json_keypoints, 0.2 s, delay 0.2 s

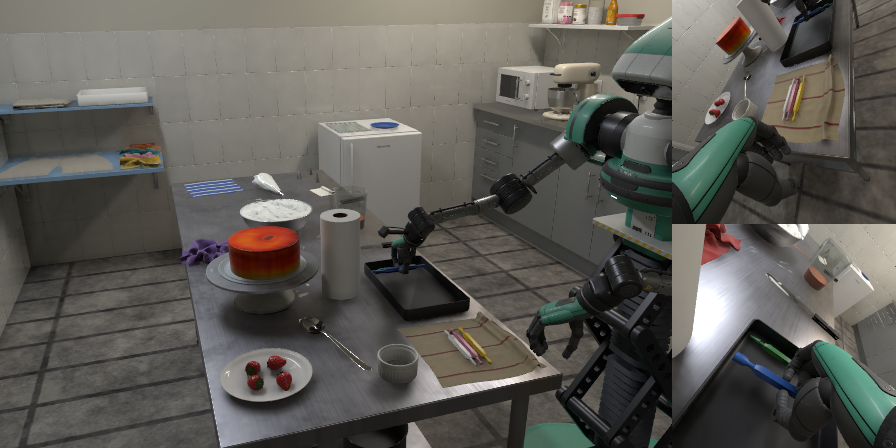R 552 -343 864, 0 0 -100, -4 -100 0, 4, tips 18 33 106, 19 60 108, 7 45 64, -10 42 57, -22 42 52. L 468 256 938, 1 0 -100, -60 80 0, 30, tips 15 -24 124, 21 -69 125, 4 -69 125, -13 -70 122, -27 -72 109. Base. Camera 1200 1125 1594, -28 -90 -34, -95 30 -1
{"right": {"points": [552.1, -343.0, 984.3, 552.8, -331.2, 864.3, 551.8, -355.2, 864.3], "thumb": [17.6, 33.2, 105.8], "index": [18.6, 59.7, 107.6], "middle": [6.6, 44.8, 64.3], "ring": [-9.8, 41.9, 57.3], "little": [-21.9, 41.7, 52.0]}, "left": {"points": [467.1, 255.7, 1058.1, 452.7, 276.0, 938.1, 482.8, 236.0, 938.2], "thumb": [15.1, -24.1, 124.4], "index": [21.1, -69.1, 125.1], "middle": [4.0, -69.3, 125.2], "ring": [-12.5, -69.6, 121.9], "little": [-27.5, -72.1, 108.9]}, "base": [0.0, 0.0, 0.000]}

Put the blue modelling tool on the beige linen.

{"right": {"points": [549.7, -313.7, 1004.8, 549.4, -303.7, 884.8, 550.7, -324.0, 884.8], "thumb": [17.5, 34.1, 104.6], "index": [19.2, 55.7, 106.0], "middle": [6.6, 45.0, 65.0], "ring": [-9.9, 41.2, 57.5], "little": [-21.6, 41.7, 51.9]}, "left": {"points": [466.8, 255.5, 1058.3, 452.5, 275.8, 938.3, 482.4, 235.9, 938.3], "thumb": [15.1, -24.2, 124.4], "index": [21.1, -69.0, 125.1], "middle": [4.0, -70.0, 125.3], "ring": [-12.7, -70.3, 122.0], "little": [-27.4, -72.1, 108.9]}, "base": [0.0, 0.1, 0.000]}
